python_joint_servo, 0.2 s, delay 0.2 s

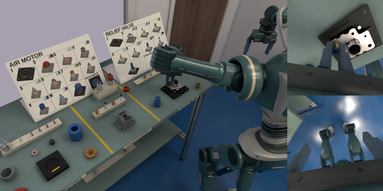R joints 99 20 -76 110 -76 103 -88, 351 -27 242, 0 0 -100, 0 -100 0, 110. L joints -22 105 0 117 -87 64 -162, 341 413 56, 0 0 -100, -19 -98 0, 13. Torso joints 403. Base. Camera -625 709 920, 71 -12 -70, -11 -99 5
right.servo_j([1.720, 0.354, -1.323, 1.919, -1.332, 1.800, -1.531])
right.gripper.move(0.110)
left.servo_j([-0.378, 1.830, -0.001, 2.048, -1.523, 1.122, -2.820])
left.gripper.move(0.013)
torso.move(0.403)
base.move(0.000, 0.000, 0.000)

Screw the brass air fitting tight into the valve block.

left.servo_j([-0.372, 1.824, -0.007, 2.046, -1.521, 1.121, -2.822])
left.gripper.move(0.028)
